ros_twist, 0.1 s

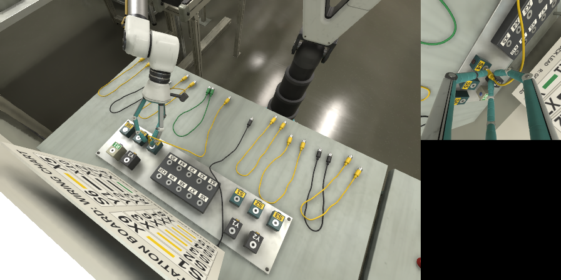R 584 -379 75, 61 0 -79, 79 0 61, 18, tips 0 -16 199, 13 8 200, -13 8 200. Base. Camera 772 -46 688, -40 -22 -89, -45 89 -2

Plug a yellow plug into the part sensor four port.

twist: {linear: {x: -0.012, y: -0.001, z: 0.015}, angular: {x: 0.00, y: 0.00, z: 0.00}}
gripper: {position: 0.018}
thumb: {thumb_x: 0.000, thumb_y: 0.000, thumb_z: 0.000}
index: {index_x: 0.000, index_y: 0.000, index_z: 0.000}
middle: {middle_x: 0.000, middle_y: 0.000, middle_z: 0.000}
cmd_vel: {linear: {x: 0.000, y: 0.000}, angular: {z: 0.00}}
